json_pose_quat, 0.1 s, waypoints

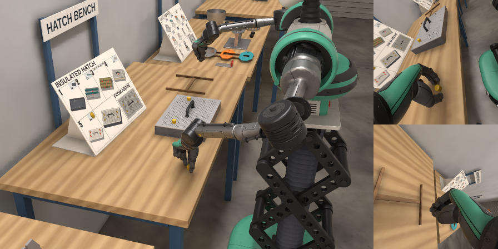R 490 -478 137, -14 -35 -93, 85 -53 7, 0, tips 15 48 122, 24 51 126, 5 46 123, -10 43 56, -22 42 51. L 356 257 16, 0 0 -100, -50 87 0, 30, tips 15 -24 124, 24 -70 125, 6 -70 125, -10 -40 66, -22 -39 59. Base. Camera 61 1415 831, 22 -85 -48, -96 -26 1
{"right": {"position": [0.490, -0.478, 0.137], "rotation": [0.121, 0.861, 0.471, -0.150], "gripper": 0.000, "thumb": [0.015, 0.048, 0.122], "index": [0.024, 0.051, 0.126], "middle": [0.005, 0.046, 0.123], "ring": [-0.010, 0.043, 0.056], "little": [-0.022, 0.042, 0.051]}, "left": {"position": [0.356, 0.257, 0.016], "rotation": [0.002, 0.257, -0.966, -0.001], "gripper": 0.030, "thumb": [0.015, -0.024, 0.124], "index": [0.024, -0.070, 0.125], "middle": [0.006, -0.070, 0.125], "ring": [-0.010, -0.040, 0.066], "little": [-0.022, -0.039, 0.059]}, "base": [0.000, 0.000, 0.000]}

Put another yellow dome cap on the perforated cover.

{"right": {"position": [0.491, -0.478, 0.138], "rotation": [0.120, 0.861, 0.472, -0.149], "thumb": [0.018, 0.072, 0.109], "index": [0.019, 0.035, 0.118], "middle": [0.005, 0.036, 0.117], "little": [-0.021, 0.042, 0.052]}, "left": {"position": [0.356, 0.257, 0.017], "rotation": [0.005, 0.259, -0.966, 0.001], "gripper": 0.023, "thumb": [0.015, -0.029, 0.124], "index": [0.023, -0.065, 0.125], "middle": [0.006, -0.065, 0.125], "little": [-0.021, -0.039, 0.059]}}
